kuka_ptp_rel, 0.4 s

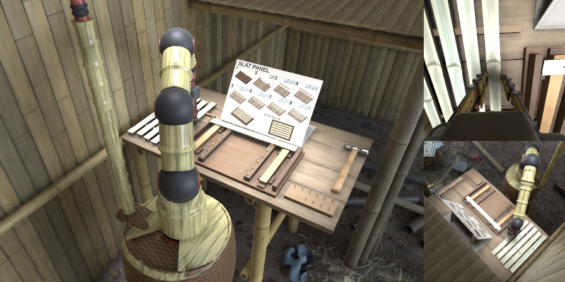R joints -33 18 35 75 0 52 34, 552 344 816, -1 -1 -100, -1 -100 1, 37. Torso joints 75. Base. Camera -522 -485 1713, 66 44 -61, 54 -84 -2

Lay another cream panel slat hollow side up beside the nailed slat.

GRIP(0.0)
